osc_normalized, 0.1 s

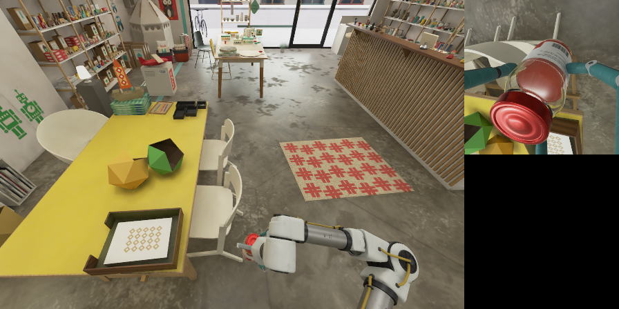R 456 -121 978, 41 11 -91, -67 71 -22, 70, tips 0 -43 198, 37 22 199, -33 19 199. Base. Head -7 43. Camera 184 -5 1768, 72 -9 -69, -12 -99 0

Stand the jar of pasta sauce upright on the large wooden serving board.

[0.000, 0.000, 0.000, 0.000, 0.000, 0.000, 0.37, 0.000, 0.000, 0.000, 0.000, 0.000, 0.000, 0.000, 0.000, 0.000, 0.043, -0.124, -0.009, 0.000, 0.000]
